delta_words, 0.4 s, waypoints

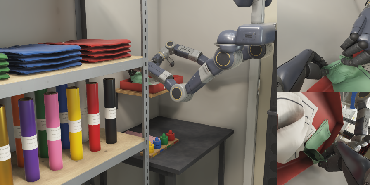R 22 354 2114, -89 43 13, 3 35 -94, 0, tips 17 38 126, 25 51 125, 9 51 127, -10 43 56, -22 42 51. L -48 352 2074, -14 76 63, 42 62 -66, 0, tips 15 -39 125, 25 -51 126, 5 -49 126, -10 -43 56, -22 -42 51. Base. Camera 1490, 0 22 97, 100 2 0

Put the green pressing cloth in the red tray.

R right 43 down 17 near 52 tipaway 10 ccw 14 tipright 1t501528489i496490496m496486492r500500500l501499501 L right 40 down 16 near 56 tipnear 13 ccw 1 tipright 7 open 1t502473489i496511495m500513493r500500500l500500500 B500500500
